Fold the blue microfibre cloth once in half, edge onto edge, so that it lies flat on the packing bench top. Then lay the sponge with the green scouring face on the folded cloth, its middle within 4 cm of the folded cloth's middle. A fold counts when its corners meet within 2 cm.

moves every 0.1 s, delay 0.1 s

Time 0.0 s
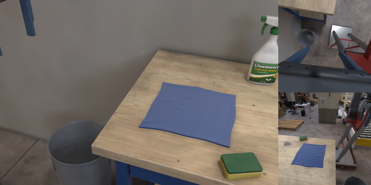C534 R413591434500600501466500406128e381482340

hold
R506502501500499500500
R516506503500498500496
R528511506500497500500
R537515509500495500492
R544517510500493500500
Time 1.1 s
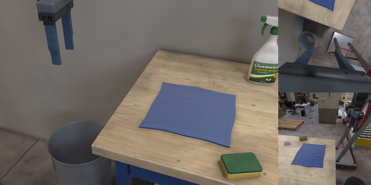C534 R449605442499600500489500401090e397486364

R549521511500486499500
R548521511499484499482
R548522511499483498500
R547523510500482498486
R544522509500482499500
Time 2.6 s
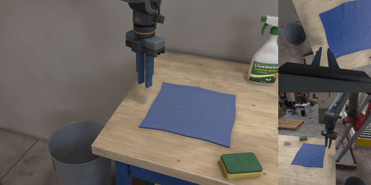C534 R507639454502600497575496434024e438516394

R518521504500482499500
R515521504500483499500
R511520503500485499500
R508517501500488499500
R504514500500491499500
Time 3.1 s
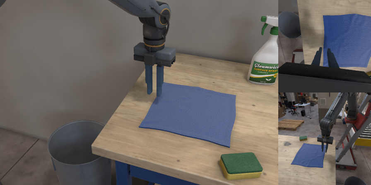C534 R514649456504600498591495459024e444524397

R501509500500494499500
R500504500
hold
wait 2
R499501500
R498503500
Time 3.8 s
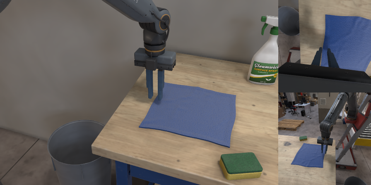C534 R514652456505600498593495463024e444525398

R497504500
R498505500
R499505500
R500506500
R500506499
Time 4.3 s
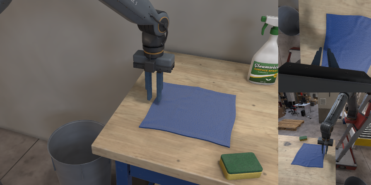C534 R514654456505600498593495463024e444526398

R500506500
R500505500
R500505500
R500506499
R500506500
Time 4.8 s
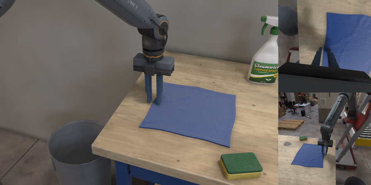C534 R514657456505600498593495463024e445527399

R500506500
R500500500
hold
hold
hold
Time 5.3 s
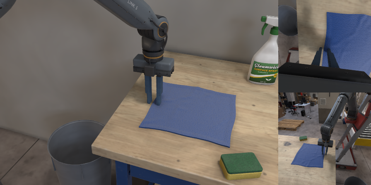C534 R514658456505600498593494463024e445527399

hold
hold
R500500500500500500476
hold
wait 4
R500503500500500501500
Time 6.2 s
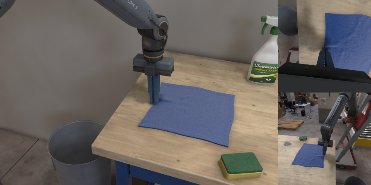C534 R514657456505600498593494463003e445527399

hold
hold
R499503499
hold
hold
R502496499
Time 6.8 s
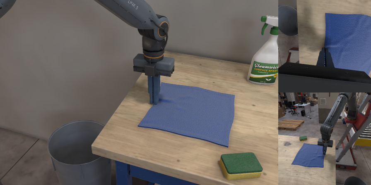C534 R514657456505600498593495463003e445527399

R505490498
R513485495
R521483492
R532486489
R540493486
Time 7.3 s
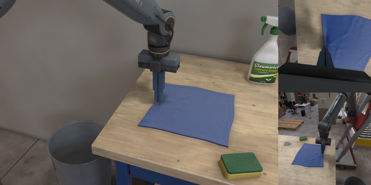C534 R520651454504600498593495463003e448527396

R546497484
R548497484
R548496484501499498500
R548496483501499497500
R548496483501498496500
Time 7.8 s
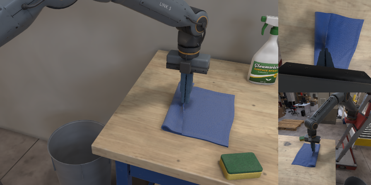C534 R547648444505600499593495464003e460540392

R548498483501498496500
R544499484502498496500
R540500486502498496500
R532500489
R526500492
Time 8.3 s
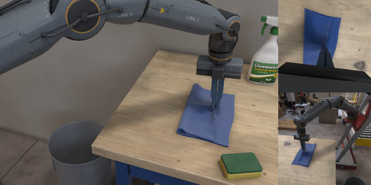C534 R567648437510599502594491467003e470555388

R520503493
R515508494500500499500
R507512498
R501515501
R497514502
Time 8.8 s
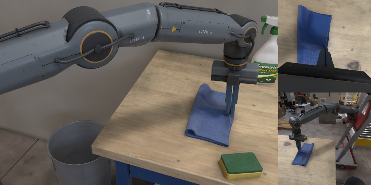C534 R575651435511599502594490467003e473566387

R496512501
R498506500
R499502500
hold
hold
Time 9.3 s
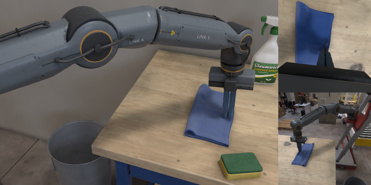C534 R574655435511599502594490467003e473565387

R500501500500500500517
hold
hold
hold
R500498500
R500490500
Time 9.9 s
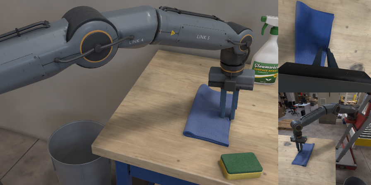C534 R574656435511599502594490467020e473565387

R500481502
R497474509
R493472517501500499500
R488476529503500498500
R485482539504500498480
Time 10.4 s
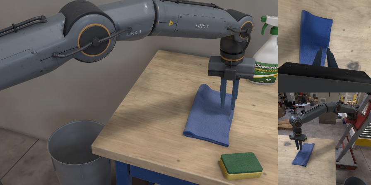C534 R572644440513599503594489467020e470558389

R483492547504499499500
R483497548504499498500
R482505547504500498500
R482510545504500498500
R486519537
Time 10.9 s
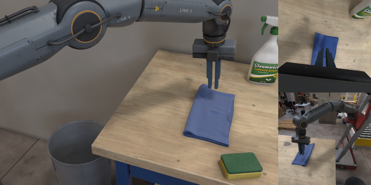C534 R563642464516598509594488467000e465560399

R490525527
R494527516501500500500
R498524507
R500517502
R500512501
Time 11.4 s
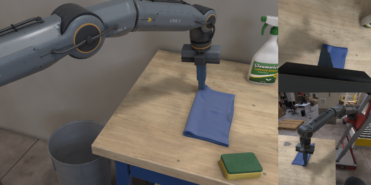C534 R559655474516598511594488467000e464570404

hold
R500502499
hold
hold
R500492500
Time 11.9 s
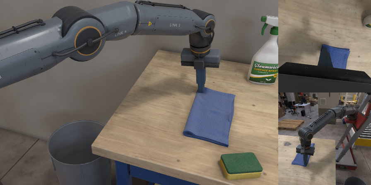C534 R559656474517598512594488467000e464570404

R499482499
R498471494
R497468490
R497477492
hold
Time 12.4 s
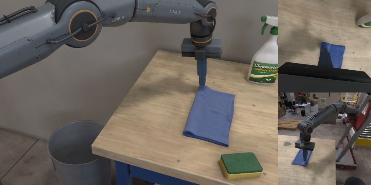C534 R558644472517598512594488467000e462558401

hold
R500500499
hold
hold
R500490496500503501500
R499481490500507501500
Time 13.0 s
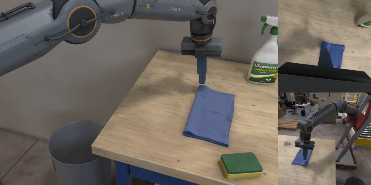C534 R558644471516598511594488467000e462558401

R500477479500512502500
R501482468500515503540
R504488457500516503540
R505492451500517503540
R506497447499517504540
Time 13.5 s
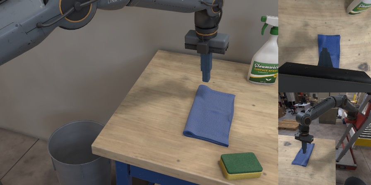C534 R559635456515599508583492445001e462543392

R507500447499516503540
R507503447499515503540
R506504447500515503540
R506505447500515503529
R507504448499515503500
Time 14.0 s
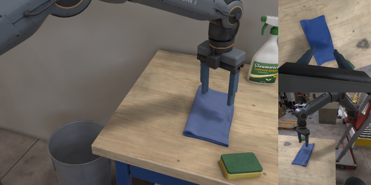C534 R562636428511599504564496423101e464535380

R507505448499515503500
R507505447499516503500
R506505447500516503500
R507508449500516503500
R506509449499516503500
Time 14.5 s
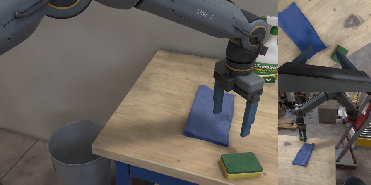C534 R566639401506600502540499408102e467533367

R505510452499517504500
R504511460499516503500
R503512470499514502500
R502511483500510502500
R501510491500507502500
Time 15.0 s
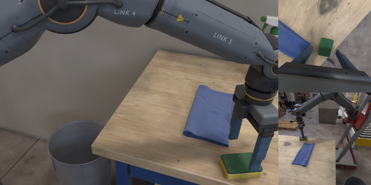C534 R568645380501600500513500401102e471536359

R500506497
hold
hold
R500508504
R499515507
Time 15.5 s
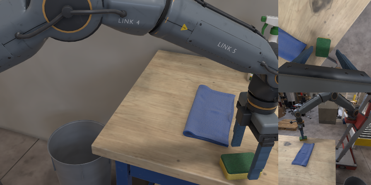C534 R568648379500600500509500400102e472538360

R499521506500499500500
R499520502
R500516501
R500511501
R500505500
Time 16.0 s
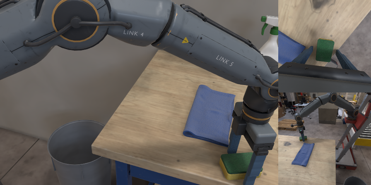C534 R568657381500600500510500401102e474542361

hold
hold
R500500500500500500460
R500500500500500500460
R500500500500500500460
hold
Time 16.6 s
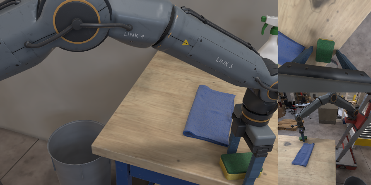C534 R568657381500600500510500401079e474542361

R500500500500500500460
R500500500500500500475
hold
hold
hold
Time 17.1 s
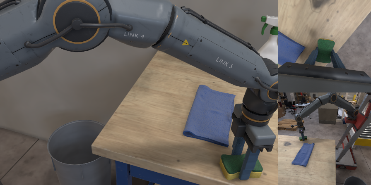C534 R568657381500600500510500401047e474542361

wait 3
R500491505
R499481513
R497475525
R496476535
R496479543
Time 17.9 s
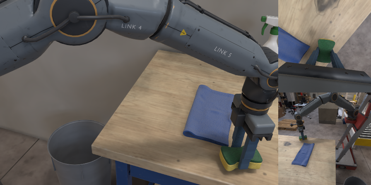C534 R568650388500600500510500401046e472540365

R495484548
R494490551
R495494552
R495499552
R495503552
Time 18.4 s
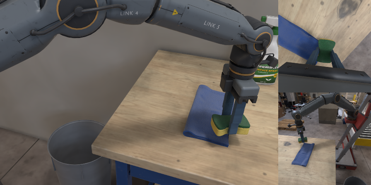C534 R565643414500600500510500401046e471546378

R495509552
R495515549
R496520539
R498522527
R499520515
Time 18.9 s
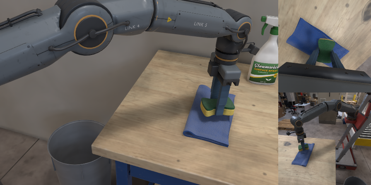C534 R562650438499600500510500401046e471563390

R499515507
R500507502
hold
hold
R500501500500500500540
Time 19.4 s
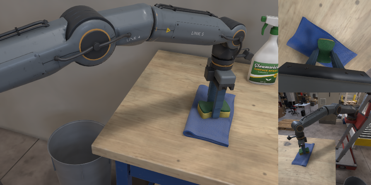C534 R562655441500600500510500401046e471566391

R500500500500500500540
R500500500500500500540
R500500500500500500540
R500501500500500500540
R500501500500500500540
R500501500500500500540
R500500500500500500540
R500500500500500500520
hold
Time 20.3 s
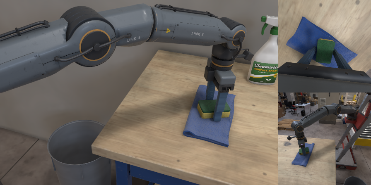C534 R562655441500600500510500401087e471566391

R500498499
R500490499
R500479500
R500466500
R500457500
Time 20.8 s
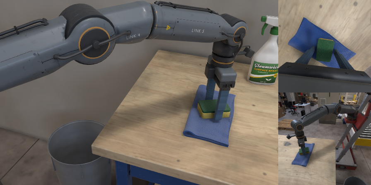C534 R562650441499600500510500401087e471562390

R500455500
R500459500
R499469500
R499478499
R500489500
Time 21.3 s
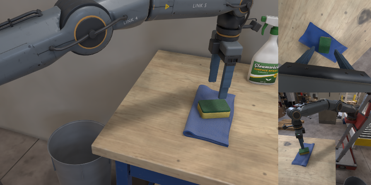C534 R562629441500600500510500401087e470559390

hold
hold
hold
hold
hold
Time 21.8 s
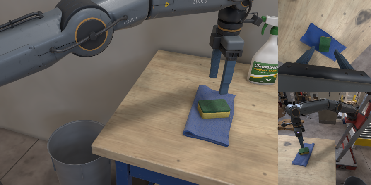C534 R562628441499600500510500401087e470560390

hold
hold
hold
hold
hold
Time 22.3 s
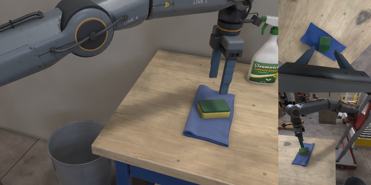C534 R562628441499600500510500401087e470560390

done
